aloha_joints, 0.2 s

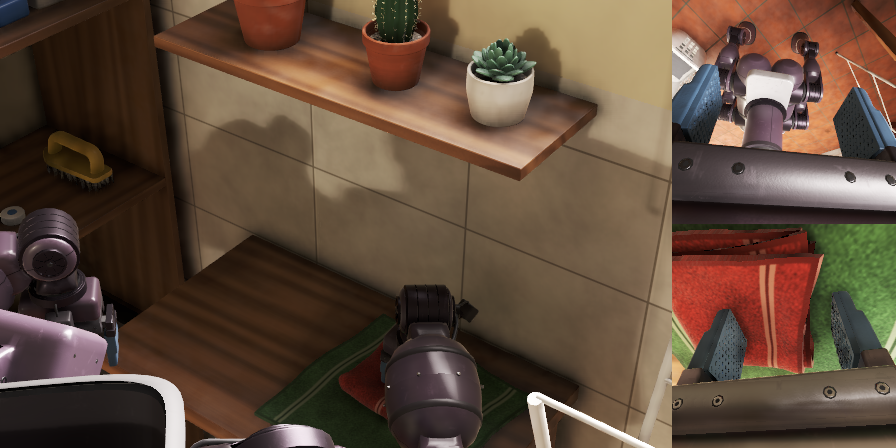R joints 28 30 12 85 29 -98 39, 620 -460 838, 20 4 -98, -67 -72 -16, 71. L joints 75 32 -53 108 76 -107 83, 529 6 1037, 0 0 -100, 0 -100 0, 94. Torso joints 229. Camera -579 -221 1988, 81 -9 -57, -12 -99 -2
[1.305, 0.563, -0.929, 1.876, 1.326, -1.872, 1.457, 1.00, 0.485, 0.527, 0.213, 1.492, 0.509, -1.717, 0.683, 0.76, 0.229]

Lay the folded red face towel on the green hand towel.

[1.306, 0.563, -0.929, 1.876, 1.326, -1.872, 1.457, 1.00, 0.492, 0.534, 0.219, 1.512, 0.515, -1.746, 0.691, 0.85, 0.229]
